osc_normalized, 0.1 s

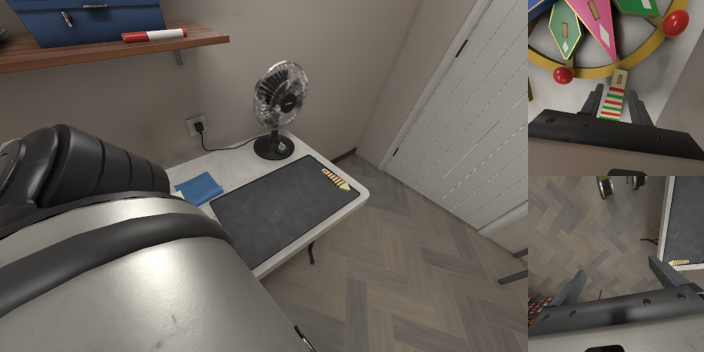R 385 -120 1201, 0 0 -100, 0 100 0, 110. L -15 726 776, 0 0 -100, 20 98 0, 44. Base. Head 49 46. Camera 93 61 1335, 46 52 -72, 75 -66 0

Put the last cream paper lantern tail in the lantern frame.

[0.000, 0.000, 0.000, 0.000, 0.000, 0.000, -1.00, -0.003, -0.004, 0.059, 0.000, 0.000, 0.000, 0.20, 0.000, 0.000, 0.000, 0.000, 0.000]
